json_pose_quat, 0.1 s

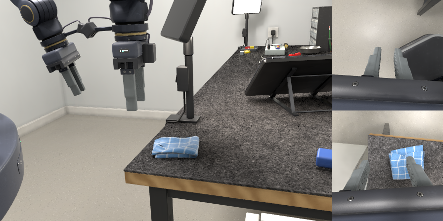R 411 -149 133, 0 0 -100, 57 82 0, 61. L 345 133 113, 30 -8 -95, -55 -83 -11, 21. Camera 202 -730 297, 41 86 -30, 90 -44 -5
{"right": {"position": [0.411, -0.149, 0.133], "rotation": [0.001, -0.297, -0.955, 0.000], "gripper": 0.061}, "left": {"position": [0.345, 0.133, 0.113], "rotation": [0.008, -0.944, 0.291, -0.157], "gripper": 0.021}}

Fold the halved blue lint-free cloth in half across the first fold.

{"done": true}
